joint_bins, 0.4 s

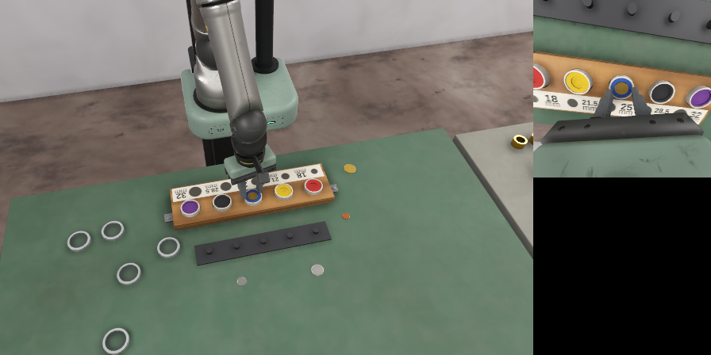R joints 14 20 18 135 -13 27 2, 392 17 45, 0 0 -100, 23 -97 0, 33. Torso joints 555. Base. Camera 1066 -98 919, -62 14 -77, 22 98 0

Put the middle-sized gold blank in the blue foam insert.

127 129 129 124 129 132 128 1 128 128 128 128
